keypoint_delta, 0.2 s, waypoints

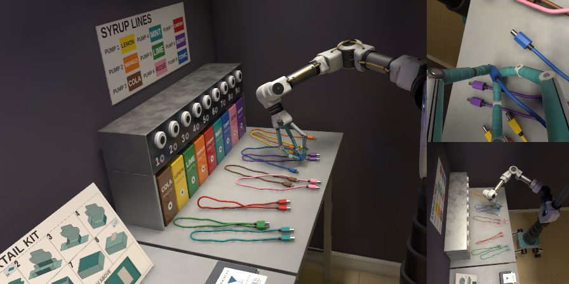R 276 764 1493, 37 88 -29, -70 47 54, 13, tips 0 -19 197, 8 4 197, -9 4 197. Base. Camera 1681, -4 41 91, 99 10 0

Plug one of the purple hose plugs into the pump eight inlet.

R500487501492506506510494492t500509498i483491493m517491493 B500500500
